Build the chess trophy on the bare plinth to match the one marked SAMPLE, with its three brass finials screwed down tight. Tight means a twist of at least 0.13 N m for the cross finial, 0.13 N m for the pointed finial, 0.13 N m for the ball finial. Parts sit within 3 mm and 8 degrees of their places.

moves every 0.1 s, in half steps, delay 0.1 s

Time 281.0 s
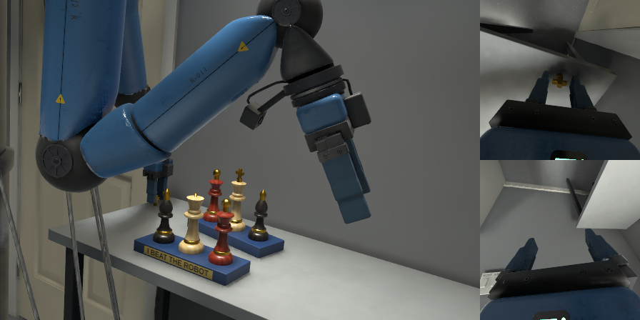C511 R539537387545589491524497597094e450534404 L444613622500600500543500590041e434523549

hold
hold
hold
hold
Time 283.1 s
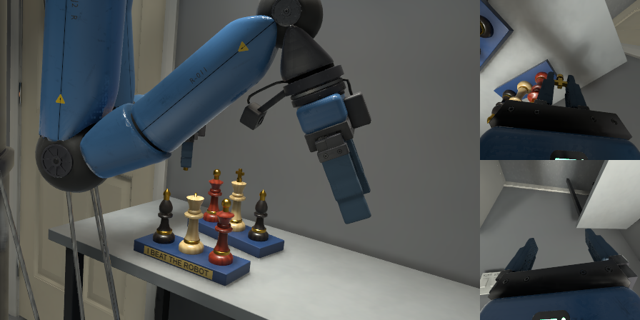C511 R539537387545589491524497597094e450534404 L470574586500600500482500598025e434533518

L535482416500462500500
L531484415498462498500
L528486413498460498500
L524488412498460500500
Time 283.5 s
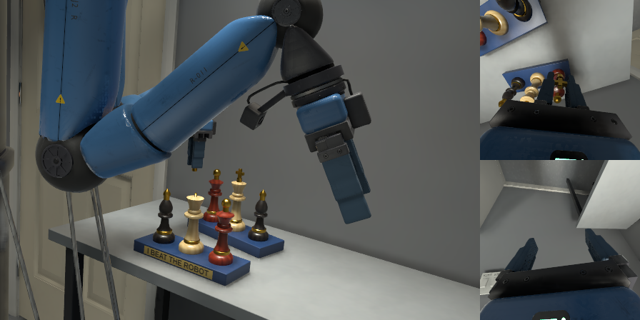C511 R539537387545589491524497597094e450534404 L478570565500600501451499587025e428534506

L520492412498462500500
L516494411498462498500
L514494407500462498500
L509496406500462500500
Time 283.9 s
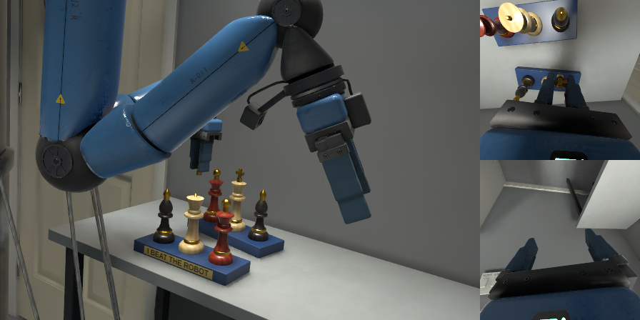C511 R539537387545589491524497597094e450534404 L481568545500600501429499570025e419533500

L507500406498462500500
L504502413498464498500
L501502421498468498500
L499504436498474500500
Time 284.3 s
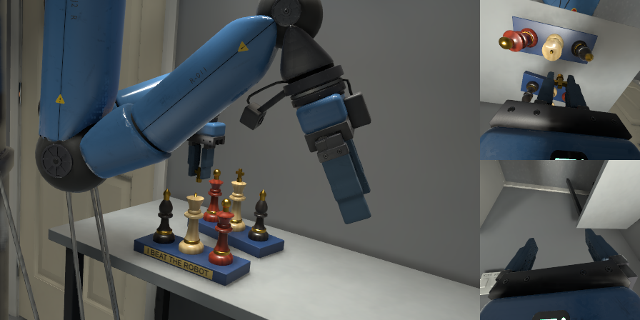C511 R539537387545589491524497597094e450534404 L482568526500600501413500549025e410532500

L497508450498480500500
L500508468498486500500
L500508484
L501508494
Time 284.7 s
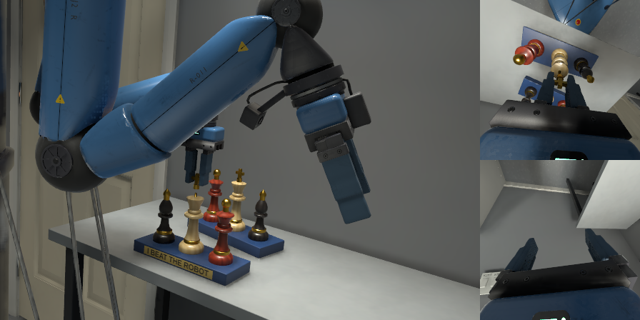C511 R539537387545589491524497597094e450534404 L482569518500600500408500539025e407531502

hold
L500502500
hold
hold
hold
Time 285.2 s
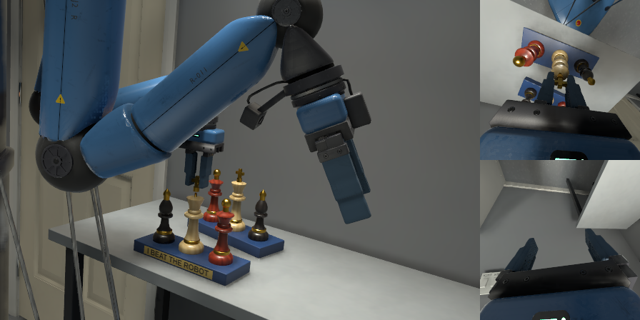C511 R539537387545589491524497597094e450534404 L482570518500600500408500539025e406531502

hold
L500502498
L500504498
L498506500
L498506500
L500506500
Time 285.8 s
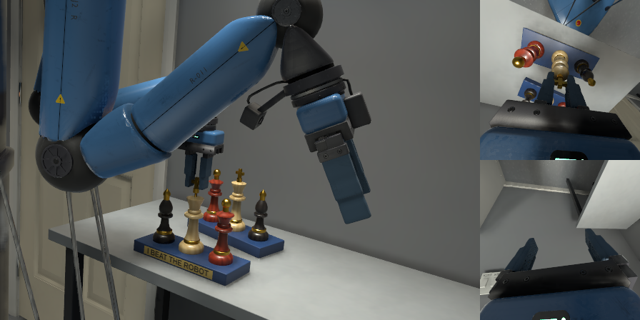C511 R539537387545589491524497597094e450534404 L482571518500600500408500539025e406531502

hold
hold
hold
L500502500
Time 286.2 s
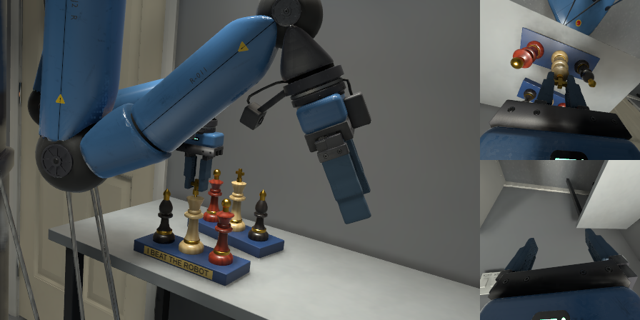C511 R539537387545589491524497597094e450534404 L482572518500600500408500539025e406531502

L500506500
L500506500
L500504500
hold
hold
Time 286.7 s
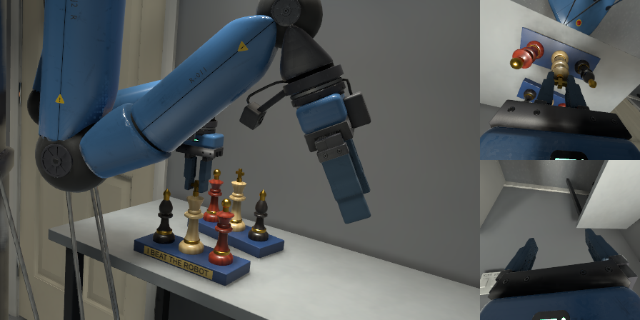C511 R539537387545589492524497597094e450534404 L482573518500600500408500539025e406531502

hold
L500502502500504500500
L500502502500528500500
L500502502500558500500
L500502502500584500500
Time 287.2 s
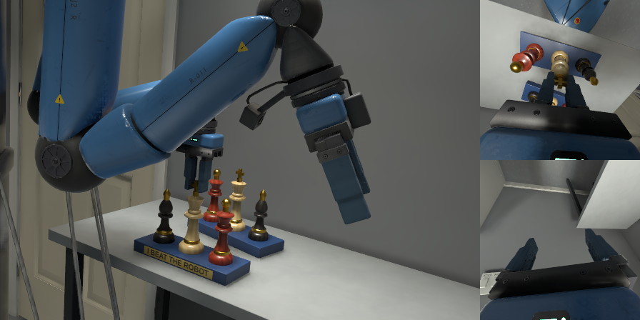C511 R539537387545589492524497597094e450534404 L482573518500600500415500553025e406531502

L500502502500600500500
L502502502500608500500
L502502502500610500500
L502502500500610500500
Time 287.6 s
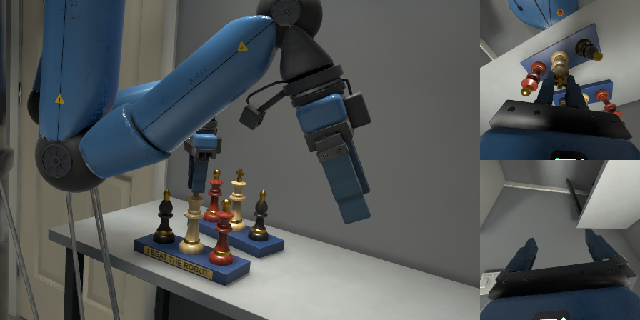C511 R539537387545589492524497597094e450534404 L482573518500600500484500599025e406531502

L502502500500608500500
L502502500500610500500
L502502500500610500500
L502502500498610500500
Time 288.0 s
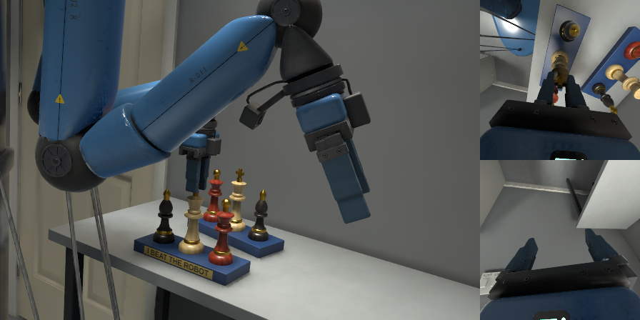C511 R539537387545589491524497597094e450534404 L482573518500600500562500579025e406531502

L502502500498608500500
L502502500500608500500
L500502500500610500500
L500502500500610500500
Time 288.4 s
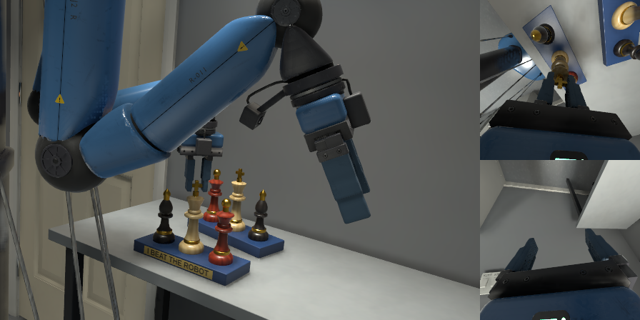C511 R539537387545589491524497597094e450534404 L482573518500600500598500519025e406531502

L500502500500608500500
L500502500500608500500
L500502500500606500500
L500502500500594500500
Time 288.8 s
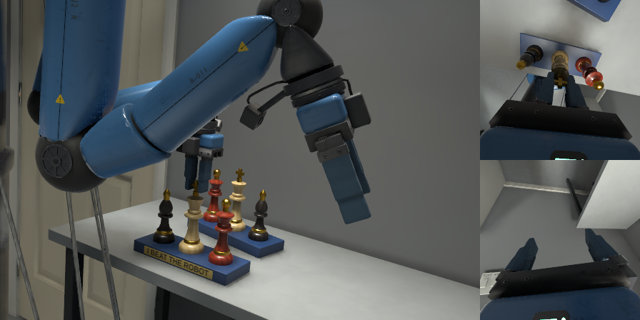C511 R539537387545589491524497597094e450534404 L482573518500600500575500434025e406531502

L500502500500576500514
L500502500500546500500
L500502500500520500500
hold
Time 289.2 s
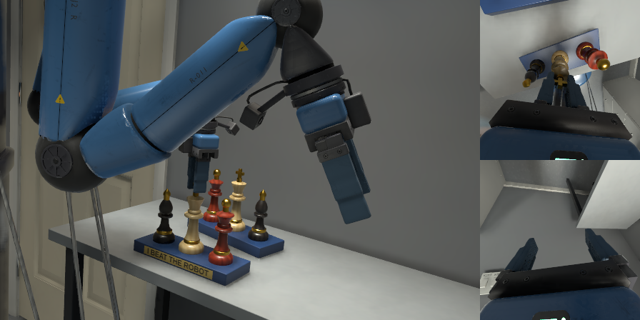C511 R539537387545589491524497597094e450534404 L482573518500600500545500411036e406531502

L500500500500502500500
hold
hold
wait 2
L500500500500474500500
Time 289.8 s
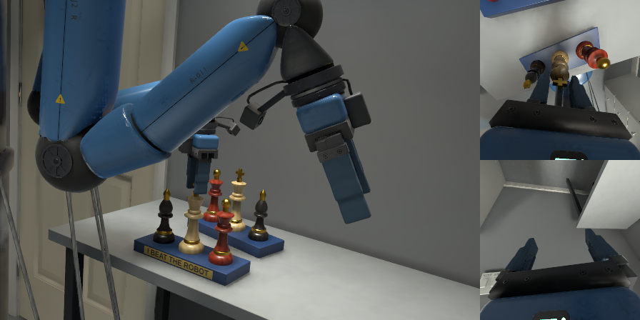C511 R539537387545589491524497597094e450534404 L482573518500600500544500410039e406531502

L500500500500444500500
L498500500500422500500
L498500500500408500500
L500500500500402500500
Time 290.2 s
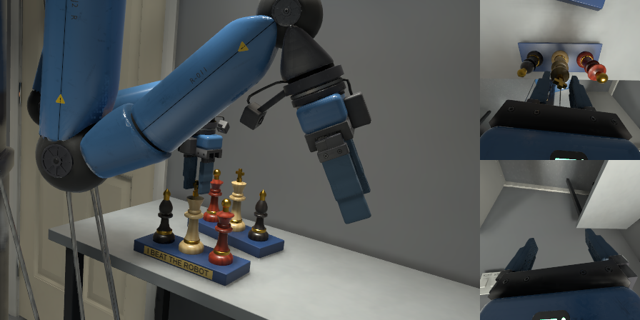C511 R539537387545589491524497597094e450534404 L482573518500600500580500439039e405531502

L500500500500400500500
L500500500500400500500
L500500500500402500500
L500500500500402500500
